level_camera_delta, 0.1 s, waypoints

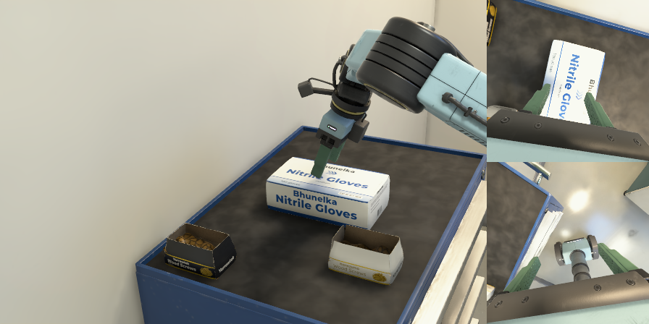R 559 466 1113, 0 100 0, 97 0 25, 110. L 126 520 1054, -30 94 17, 51 0 86, 65. Camera 622, -3 43 90, 100 6 0

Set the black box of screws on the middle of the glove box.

R500500499 L464493470500501500503
